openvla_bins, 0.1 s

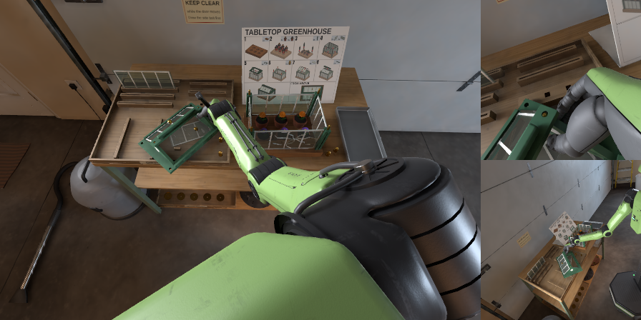R -155 -185 880, -69 20 70, 45 -64 62, 21, tips 15 28 124, 21 65 125, 4 65 125, -12 65 122. Base. Camera 755, 0 -49 -87

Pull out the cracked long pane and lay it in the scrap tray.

133 128 120 130 130 129 56 128 128 128 128 128 128 128 128 128 128 128 128 128 128 128
